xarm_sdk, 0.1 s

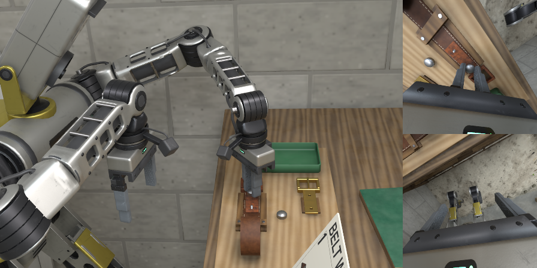R 330 -117 163, 0 0 -100, 0 -100 0, 110. L 493 124 45, 0 0 -100, -75 66 0, 21. Camera 740 -880 764, -30 82 -48, 95 31 -6
right.set_servo_cartesian([330.1, -116.7, 162.5, 180.0, 0.0, 0.0])
right.set_gripper_position(850)
left.set_servo_cartesian([493.0, 124.3, 44.9, -179.8, -0.1, -131.6])
left.set_gripper_position(159)

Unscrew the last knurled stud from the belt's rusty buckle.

right.set_servo_cartesian([330.2, -117.1, 161.9, 180.0, 0.0, 0.0])
left.set_servo_cartesian([492.5, 124.2, 48.1, -179.8, -0.1, -114.7])
left.set_gripper_position(0)
